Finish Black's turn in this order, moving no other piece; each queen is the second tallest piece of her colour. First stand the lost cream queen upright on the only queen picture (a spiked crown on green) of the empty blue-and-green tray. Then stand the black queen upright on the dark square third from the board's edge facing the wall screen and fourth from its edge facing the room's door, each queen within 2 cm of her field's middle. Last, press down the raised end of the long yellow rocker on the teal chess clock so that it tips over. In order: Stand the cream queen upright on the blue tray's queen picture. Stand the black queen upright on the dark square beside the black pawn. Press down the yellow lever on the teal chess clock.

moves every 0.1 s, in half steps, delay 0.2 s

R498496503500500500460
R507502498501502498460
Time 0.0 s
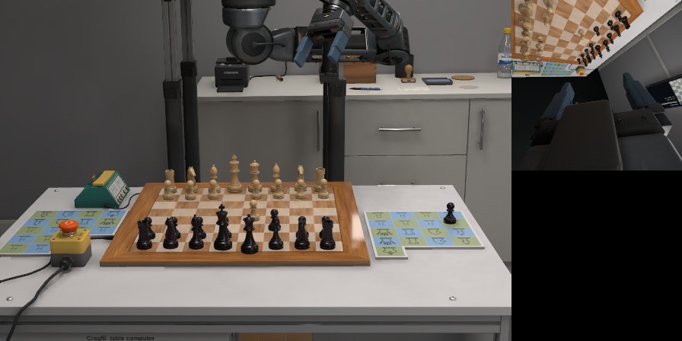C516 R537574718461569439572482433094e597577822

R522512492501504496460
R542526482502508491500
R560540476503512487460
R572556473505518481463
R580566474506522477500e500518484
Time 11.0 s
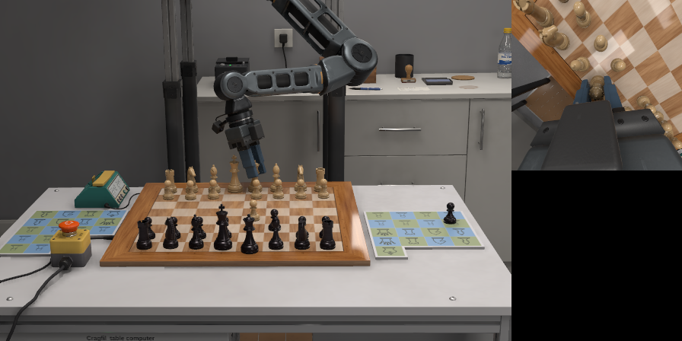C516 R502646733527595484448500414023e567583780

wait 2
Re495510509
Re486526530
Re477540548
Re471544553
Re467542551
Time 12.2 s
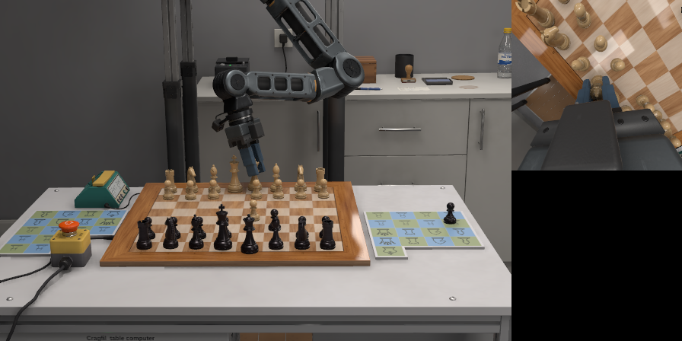C516 R502643733527595484448500415022e560593793

R498454499500536500500
R497456500500534500500
R497460500500528500500
R497468500500520500500
hold
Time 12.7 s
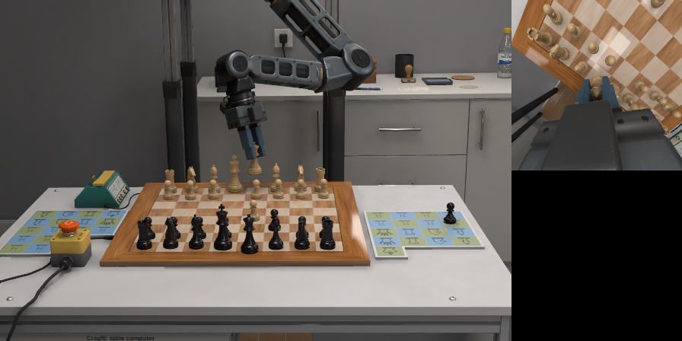C516 R502632733521595477426500432022e568585788

R499494502
hold
hold
R490496484498502499500
R476496466500506500500
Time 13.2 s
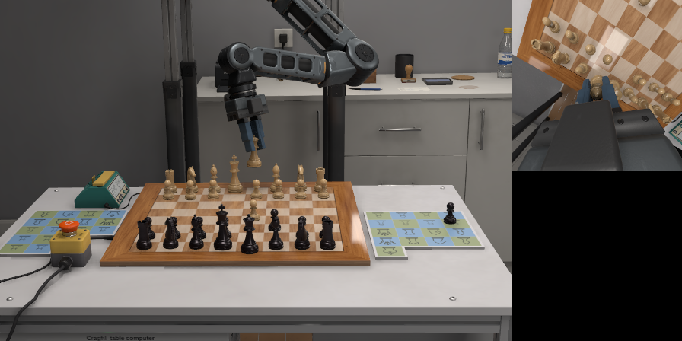C516 R501630733520595476422500437022e569584788

R458498444500514500500
R443498430499520502500e463504425
R424496425499526502500
R412496428499530502500
R400496436497534500500
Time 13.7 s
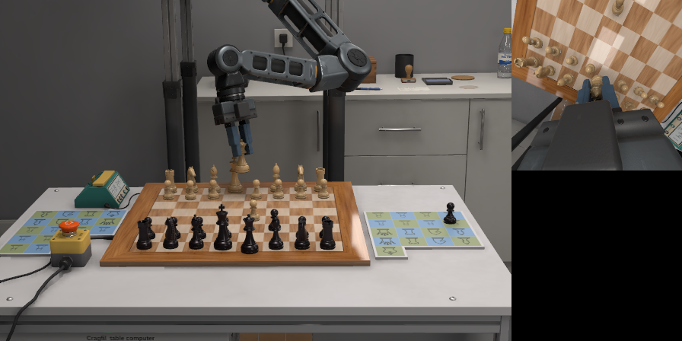C516 R490630718516595474414500448022e560586772

R394496444497536500500e437490415
R390496452499538502500e436484416
R391496454499540502500e436482424
R391498454499542502500e433482429
R390498456499542502500e432478431
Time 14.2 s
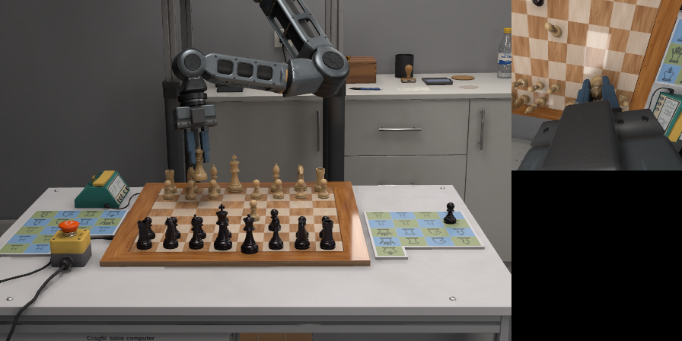C516 R463630703507595470402500478022e542584750

R390500456499540502500e428476436
R390502456499540502500e425474440
R391510457499538502500e421474448
R394520457499534502500e421478455
R401536460499532502500e421486468
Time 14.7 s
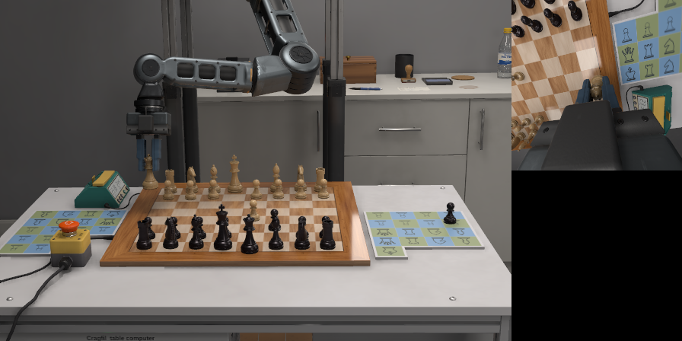C516 R434631691496595469401500514022e523578734

R415548466499528502500e428492479
R443554478498522503500e449502493
R470554489498514503500e472510503
R490542497499508502500
R499526502500506500516
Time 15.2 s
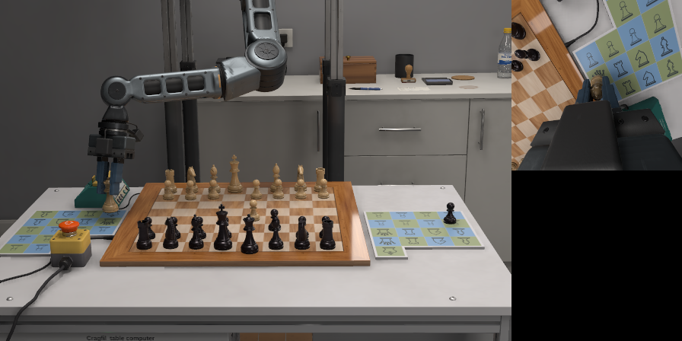C516 R416644683489595470406500535022e507577729

R502510501
R502502501
hold
hold
hold
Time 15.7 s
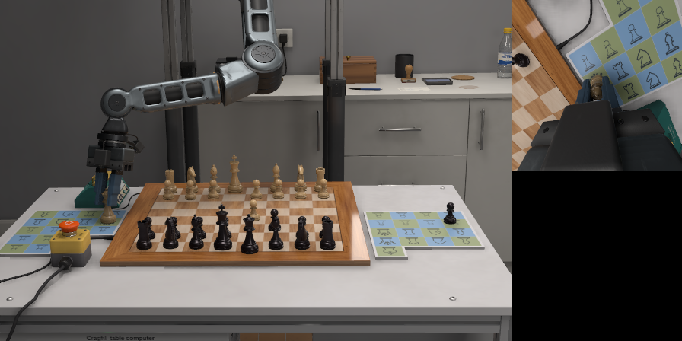C516 R415648683488595471407500538032e506578730

hold
hold
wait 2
R499480502
R499460502
R502436501
